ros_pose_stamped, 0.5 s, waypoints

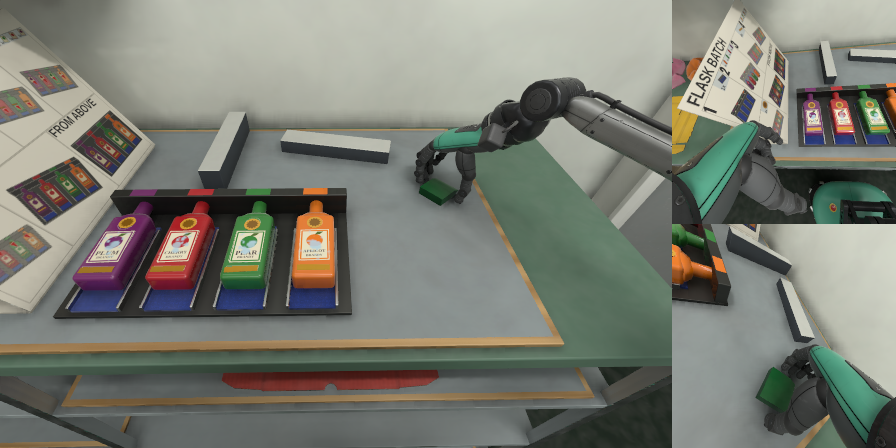R 624 -207 27, 0 1 -100, 76 66 1, 68, tips 15 5 124, 21 88 125, 4 88 125, -13 89 121, -28 91 109. L 307 386 213, -15 -47 -87, -88 -35 33, 59, tips 15 3 125, 15 -96 126, 6 -44 74, -10 -40 66, -21 -39 59. Base. Head -1 35. Camera 159 -2 393, 71 -2 -71, -2 -100 0
right_pose: {position: {x: 0.6238, y: -0.2073, z: 0.0271}, orientation: {x: -0.415, y: -0.910, z: -0.005, w: 0.001}}
right_gripper: {position: 0.0679}
right_thumb: {thumb_x: 0.0151, thumb_y: 0.0055, thumb_z: 0.1243}
right_index: {index_x: 0.0210, index_y: 0.0883, index_z: 0.1254}
right_middle: {middle_x: 0.0041, middle_y: 0.0884, middle_z: 0.1253}
right_ring: {ring_x: -0.0127, ring_y: 0.0893, ring_z: 0.1213}
right_little: {little_x: -0.0281, little_y: 0.0909, little_z: 0.1087}
left_pose: {position: {x: 0.3068, y: 0.3857, z: 0.2129}, orientation: {x: 0.818, y: -0.516, z: 0.064, w: 0.244}}
left_gripper: {position: 0.0586}
left_thumb: {thumb_x: 0.0150, thumb_y: 0.0035, thumb_z: 0.1246}
left_index: {index_x: 0.0148, index_y: -0.0963, index_z: 0.1258}
left_middle: {middle_x: 0.0063, middle_y: -0.0439, middle_z: 0.0743}
left_ring: {ring_x: -0.0096, ring_y: -0.0400, ring_z: 0.0660}
left_little: {little_x: -0.0214, little_y: -0.0392, little_z: 0.0592}
base: {forward: 0.0000, left: 0.0000, turn_left: 0.000}
head: {pan: -0.020, tilt: 0.619}

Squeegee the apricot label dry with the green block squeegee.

right_pose: {position: {x: 0.6148, y: -0.1962, z: 0.0249}, orientation: {x: -0.415, y: -0.910, z: -0.005, w: 0.001}}
right_gripper: {position: 0.0682}
right_thumb: {thumb_x: 0.0153, thumb_y: 0.0051, thumb_z: 0.1243}
right_index: {index_x: 0.0210, index_y: 0.0885, index_z: 0.1254}
right_middle: {middle_x: 0.0040, middle_y: 0.0889, middle_z: 0.1255}
right_ring: {ring_x: -0.0127, ring_y: 0.0891, ring_z: 0.1213}
right_little: {little_x: -0.0280, little_y: 0.0917, little_z: 0.1083}
left_pose: {position: {x: 0.3069, y: 0.3858, z: 0.2128}, orientation: {x: 0.818, y: -0.516, z: 0.064, w: 0.244}}
left_gripper: {position: 0.0587}
left_thumb: {thumb_x: 0.0149, thumb_y: 0.0034, thumb_z: 0.1247}
left_index: {index_x: 0.0149, index_y: -0.0969, index_z: 0.1258}
left_middle: {middle_x: 0.0063, middle_y: -0.0439, middle_z: 0.0744}
left_ring: {ring_x: -0.0096, ring_y: -0.0400, ring_z: 0.0661}
left_little: {little_x: -0.0213, little_y: -0.0392, little_z: 0.0589}
base: {forward: -0.0001, left: 0.0000, turn_left: 0.000}
